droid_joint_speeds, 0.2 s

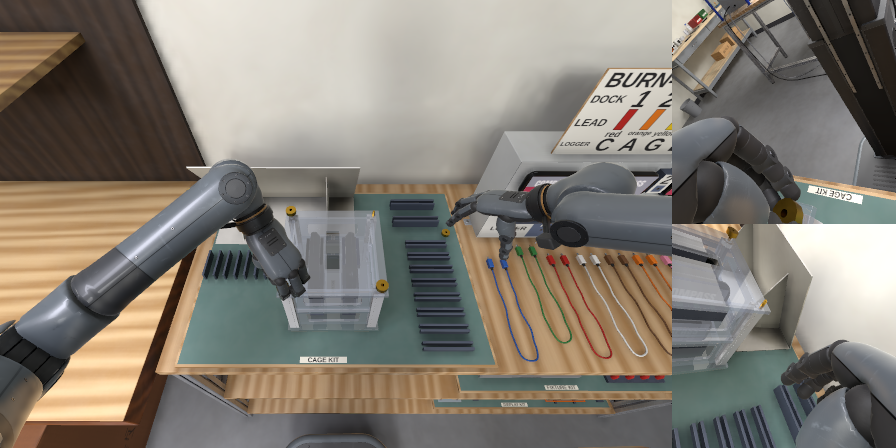R joints 86 99 -116 126 81 -18 5, 498 -297 262, 0 0 -100, 77 64 0, 96, tips 17 -13 122, 29 106 123, 6 106 125, -18 107 121. L joints 27 41 -34 115 89 -100 -75, 405 102 230, 0 0 -100, 71 70 0, 19, tips 17 -28 124, 25 -62 126, 6 -65 124, -13 -56 121. Torso joints 885. Base. Head -1 52. Camera 125 -1 773, 62 -1 -78, -1 -100 0

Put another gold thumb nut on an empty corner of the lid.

[0.00, 0.00, 0.00, 0.00, 0.01, 0.00, -0.01, 0.00, 0.000, 0.000, 0.000, 0.000, 0.000, 0.000, 0.000, 0.000, 0.000, 0.000, 0.000, 0.000, 0.00, 0.00, 0.00, 0.00, 0.00, 0.00, 0.00, 0.76, 0.002, 0.011, 0.001, 0.000, -0.009, 0.000, 0.000, -0.012, 0.000, 0.000, -0.006, 0.000, 0.000, 0.000, 0.000, 0.00, 0.00, 0.00]
